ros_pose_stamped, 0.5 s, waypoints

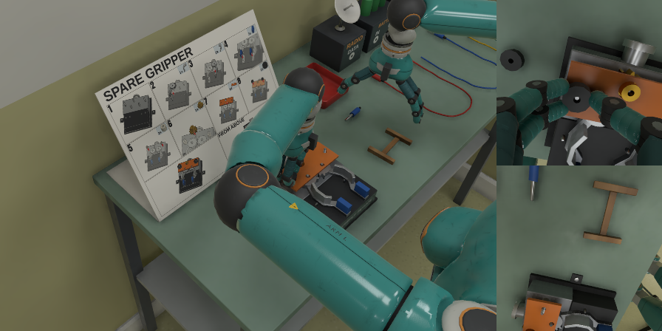R 472 -273 138, 0 0 -100, -95 -31 0, 126, tips 0 -90 136, 12 89 137, -12 89 138. L 500 -18 82, 0 0 -100, 21 -98 0, 17, tips 0 17 145, 12 -17 146, -12 -17 146. Base. Camera 79 566 915, 45 -48 -75, -71 -71 3
right_pose: {position: {x: 0.4717, y: -0.2728, z: 0.1378}, orientation: {x: -0.809, y: 0.588, z: 0.001, w: 0.002}}
right_gripper: {position: 0.1261}
right_thumb: {thumb_x: 0.0000, thumb_y: -0.0899, thumb_z: 0.1362}
right_index: {index_x: 0.0115, index_y: 0.0888, index_z: 0.1374}
right_middle: {middle_x: -0.0115, middle_y: 0.0890, middle_z: 0.1375}
left_pose: {position: {x: 0.4997, y: -0.0177, z: 0.0818}, orientation: {x: 0.995, y: 0.104, z: 0.001, w: 0.002}}
left_gripper: {position: 0.0171}
left_thumb: {thumb_x: 0.0000, thumb_y: 0.0171, thumb_z: 0.1454}
left_index: {index_x: 0.0115, index_y: -0.0172, index_z: 0.1459}
left_middle: {middle_x: -0.0115, middle_y: -0.0169, middle_z: 0.1463}
base: {forward: 0.0000, left: 0.0000, turn_left: 0.000}

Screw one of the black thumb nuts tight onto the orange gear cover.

right_pose: {position: {x: 0.4714, y: -0.2727, z: 0.1379}, orientation: {x: -0.809, y: 0.588, z: 0.001, w: 0.002}}
right_thumb: {thumb_x: 0.0000, thumb_y: -0.0898, thumb_z: 0.1362}
right_index: {index_x: 0.0115, index_y: 0.0887, index_z: 0.1375}
right_middle: {middle_x: -0.0115, middle_y: 0.0890, middle_z: 0.1376}
left_pose: {position: {x: 0.4974, y: -0.0166, z: 0.0817}, orientation: {x: 0.896, y: -0.443, z: 0.000, w: 0.002}}
left_gripper: {position: 0.0024}
left_thumb: {thumb_x: 0.0000, thumb_y: 0.0041, thumb_z: 0.1403}
left_index: {index_x: 0.0115, index_y: -0.0100, index_z: 0.1437}
left_middle: {middle_x: -0.0115, middle_y: -0.0076, middle_z: 0.1433}
base: {forward: 0.0001, left: 0.0000, turn_left: 0.000}
